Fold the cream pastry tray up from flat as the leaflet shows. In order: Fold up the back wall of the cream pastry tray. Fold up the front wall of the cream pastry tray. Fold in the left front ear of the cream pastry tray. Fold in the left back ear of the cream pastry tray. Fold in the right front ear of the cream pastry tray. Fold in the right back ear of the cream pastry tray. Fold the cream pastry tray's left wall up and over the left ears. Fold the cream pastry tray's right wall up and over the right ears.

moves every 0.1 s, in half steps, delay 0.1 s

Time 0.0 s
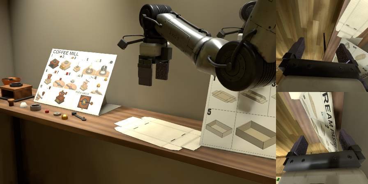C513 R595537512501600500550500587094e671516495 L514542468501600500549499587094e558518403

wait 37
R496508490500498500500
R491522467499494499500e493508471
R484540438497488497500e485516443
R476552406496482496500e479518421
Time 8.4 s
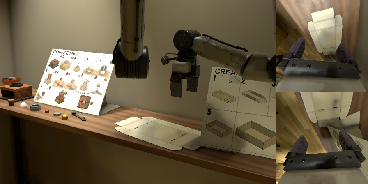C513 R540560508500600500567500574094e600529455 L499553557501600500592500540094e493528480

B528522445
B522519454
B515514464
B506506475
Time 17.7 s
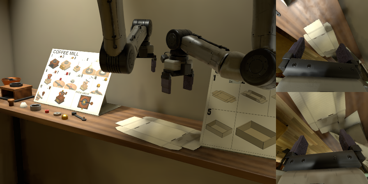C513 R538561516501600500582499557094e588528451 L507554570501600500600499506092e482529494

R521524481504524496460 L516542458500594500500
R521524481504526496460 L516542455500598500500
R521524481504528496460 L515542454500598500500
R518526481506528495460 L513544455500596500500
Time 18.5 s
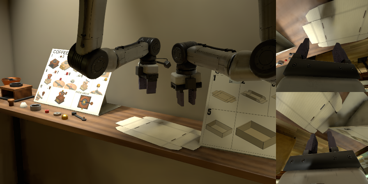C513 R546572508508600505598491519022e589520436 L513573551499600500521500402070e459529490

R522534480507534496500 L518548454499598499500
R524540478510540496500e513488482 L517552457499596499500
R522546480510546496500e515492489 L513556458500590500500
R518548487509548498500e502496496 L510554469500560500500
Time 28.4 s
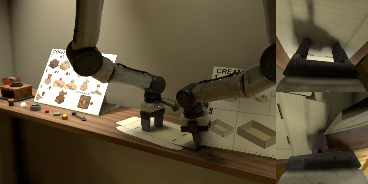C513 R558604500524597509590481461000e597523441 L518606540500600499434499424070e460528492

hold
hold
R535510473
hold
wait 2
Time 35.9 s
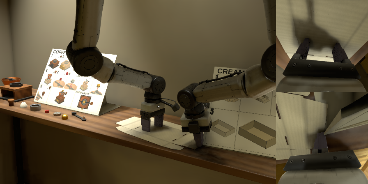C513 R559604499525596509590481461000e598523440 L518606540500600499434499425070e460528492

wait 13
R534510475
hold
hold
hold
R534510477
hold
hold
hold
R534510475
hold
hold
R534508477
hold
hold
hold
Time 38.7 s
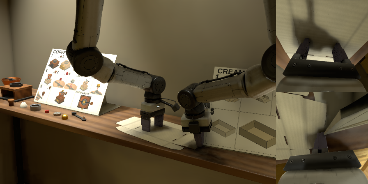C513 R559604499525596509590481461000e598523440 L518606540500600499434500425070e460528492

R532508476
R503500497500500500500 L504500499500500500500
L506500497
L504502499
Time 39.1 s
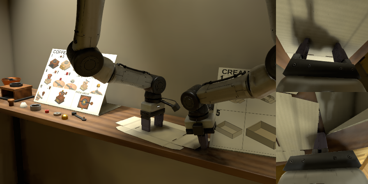C513 R561604498526596508590480461000e598523439 L518605540499600499435499424070e460528493

hold
hold
R500500503 L500496500500500500460
R500496503 L500492497500500500460
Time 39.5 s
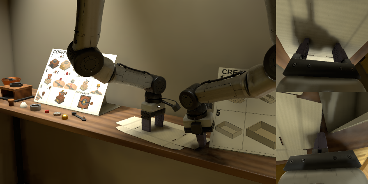C513 R561604498526596508590479461000e598522440 L518605540500600500434499425070e459528493

R497494503 L500486497500500500460
R494492503 L500484497
R487492504499494501500 L506484503500500500460
R476492506498486504500 L515488505500500500460
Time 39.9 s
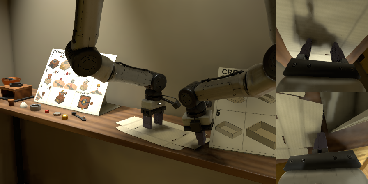C513 R559602499525596508590479462000e598522440 L518602539499600500434499424049e458528492

R449492509499462514500 L539492510500500500460
R422492509501440521500 L560494515500500500460
R403494507505422526500 L581496523
R394494505509414527500e527524556 L587496526
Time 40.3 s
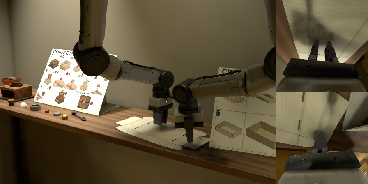C513 R544600500508598516600492501000e601525445 L530601543500600499434499424013e468528497

R401494504513420523500e523524560 L581494523
R412492505515430519500 L571494519500498500500
R422488504515440516500 L559492517
R432486503516448515500 L552490515
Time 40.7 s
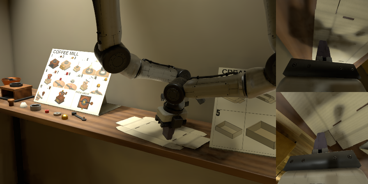C513 R525598501483596523586503551000e604530456 L546599547499600499435499424000e483526502

R443486503518456511500 L546488515
R450486502517462509500 L543490512
R460490501512470508500 L532492508
R473494503510480505500 L521494505e515490513
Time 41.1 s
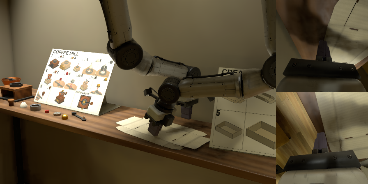C513 R514595501470591528568500573000e603531463 L555597550499600499435499424000e492524505

R486496502506490503500
R494498500 L501500501
hold
hold
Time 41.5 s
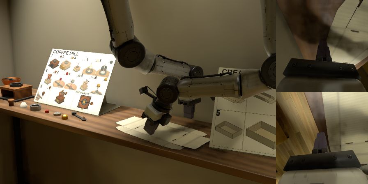C513 R512594501467590528565499576000e603532464 L556597550499600499435499424000e493523506

hold
L500500500e494494514
Le488486528
Le486482532
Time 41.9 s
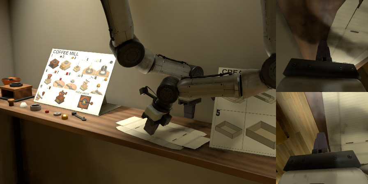C513 R512594501467590528565500576000e603532464 L556596550499600500435499424000e492521509

Le489480532
R500506500 L499506499e495484527
R499516501 L500516500e504492513
R497526500 L500528500500500500500e516498499
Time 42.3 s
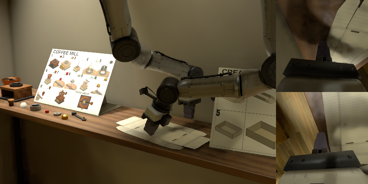C513 R512596502467590528565499576000e603532464 L556598550499600500435499424000e491518514

R499536499 L499538501
R500540500 L497540500
R500534503 L497534500
R501522504 L496522498
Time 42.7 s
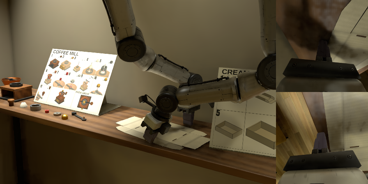C513 R512604502467590529565499576000e600532466 L555606550499600500435499424000e496518513

R503510503 L496510498
R504506504 L496508496
R508506509 L493508493
R509506510 L491508490
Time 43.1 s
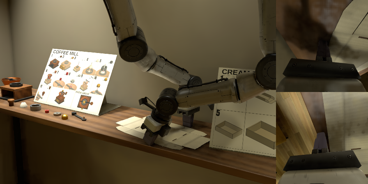C513 R512604502467590528565500576000e600533466 L555606550500600500435500424000e496518512

R508504509 L489506488e488512487
R503504503501498499500 L485506487499498501500e484512488
R496504496501496499500 L478506488499494501500e476510492
R489504488501494499500 L469506487497494500500e468510492
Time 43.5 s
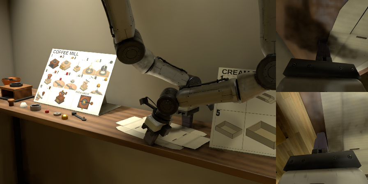C513 R512604503467590528564500577000e601533467 L554606549500600501436500423000e492520511

R478504479500492500500 L461506484499492501500e461510490
R467504470499492501500 L453506481499492501500
R463504469499492501500 L447506478499492501500
R460504469501492501500 L441506478497490503500
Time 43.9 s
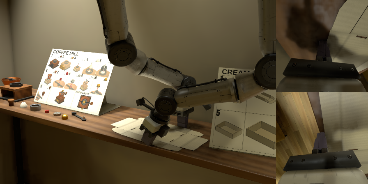C513 R508604498466590526560499580000e598533466 L547606546501600501440501420000e483522509

R467502473501492501500 L446506482497490503500
R476498476500492500500 L451506485499490501500
R477498478499492501500 L455506484499492501500
R479498484499494501500 L461506487500494503500
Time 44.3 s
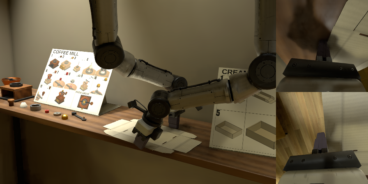C513 R503605493465590525555499583000e594533465 L539606543500600500445500417000e476524507

R486500488500496500500 L472506490500496503500
R490500493e495502507 L482506495499496501500
R493500493500498500500e498502507 L489506500
R496496496 L492506500
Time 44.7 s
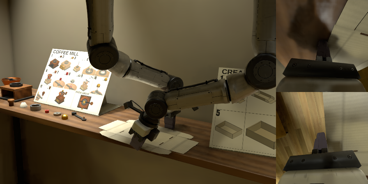C513 R500605491464590523553499585000e592533466 L536606542500600500447500415000e472524505

R496490498497500497500 L493506501
R500486506496500496500
R508490520495500491500
R518494538493500490500
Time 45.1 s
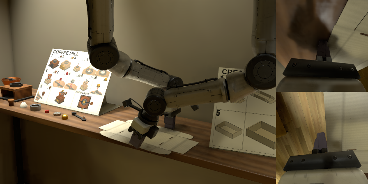C513 R501603492467592521553500585000e592533467 L536606542500600499447499415000e472524505

R529496555492500488500
R536500562492500486500
R530506556491500484500
R519510542492500488500
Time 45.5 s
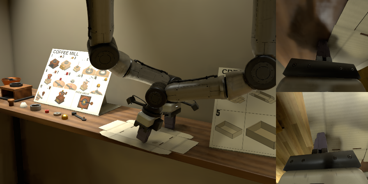C513 R508603504476596515553499585000e594534475 L536606542500600499447499415000e472524505

R512514525495500491500
R507516510
R500514503
R499512501
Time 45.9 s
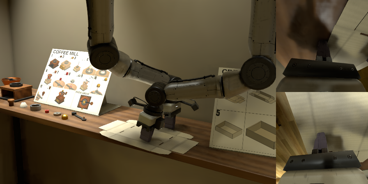C513 R509605507480597513553500585000e593535477 L536606542500600499447499415000e472524505

hold
hold
L500506500500508500500
L506508497500514500500
L507508496
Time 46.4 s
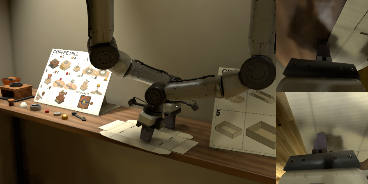C513 R509605507481597512553499585000e593535478 L535606542499600500444499417000e472524506

L505508493
L503506489
L501506486500502500500
L501502486497502500500
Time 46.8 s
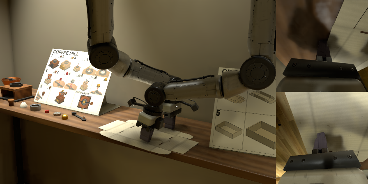C513 R509605507481597512553500585000e593535477 L536606542499600500442500418000e472524506

L498496486496502501500
R501512501 L496490487490500507500
L493486487484500512500
L491484487478500515500
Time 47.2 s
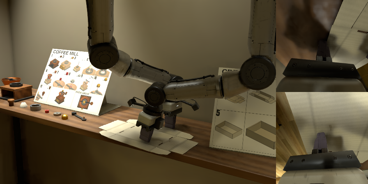C513 R509605507480597512553500585000e593535477 L536604541495600495442493419000e473524507

L488484484475500517500
L484484480472500520500
L483488475471500521500
L480494472472498520500
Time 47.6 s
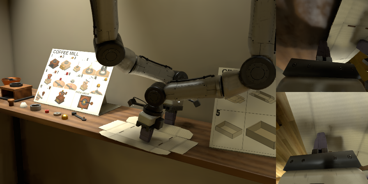C513 R509605507480597512553500585000e593535477 L534600539483596477444472422000e478522511

L477498469475498517500
L473504465481500515500
L477502469485500511500
L479502471490500507500
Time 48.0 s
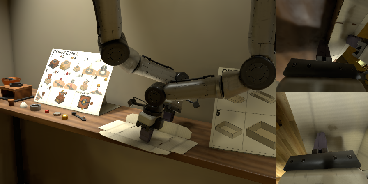C513 R509605507480597512553500585000e593535477 L530600534474590465447456427000e480522511

L477504469494498505500
L476510468496498504500
L479512471
L485512478496500501500
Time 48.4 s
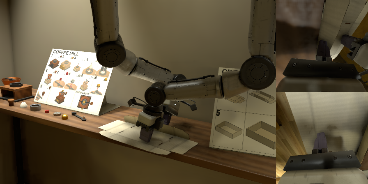C513 R509605507480597512553500585000e593535477 L526601528472588462449453428000e477523508

L492508486
L499500496
L504496502501500499500
L512490513503500497500
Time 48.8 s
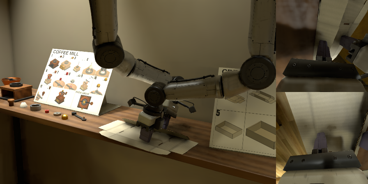C513 R509605507480597512553500585000e593535477 L526601527472588461449452429000e476523507

L519486523507500496500
L523484531510500493500
L521486529513500491500
L521484529516500488500
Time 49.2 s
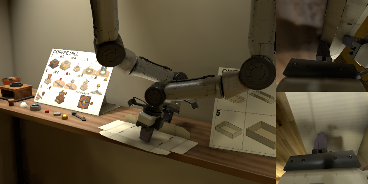C513 R509605507480597512553500585000e593535477 L530598532476591467446459426000e477522509

L520482528516500488500
L512486519512500492500
hold
hold
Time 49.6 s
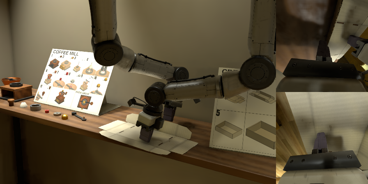C513 R509605507480597512553500585000e593535477 L532596536481595475444469423000e475522510

hold
L498488507507500493500
R503510503 L492476515518500487500
R511500500501506499500 L472478520523498484500
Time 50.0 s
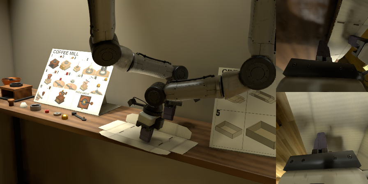C513 R509605507480597512553500585000e593535477 L532593537486597481443476421000e470522510

R520490498501512499500 L455486519523500484500
R526486498501510501500 L430494515522500483500
R525488504501506501500 L408498509519500485500
R532494517 L404500493513500491500
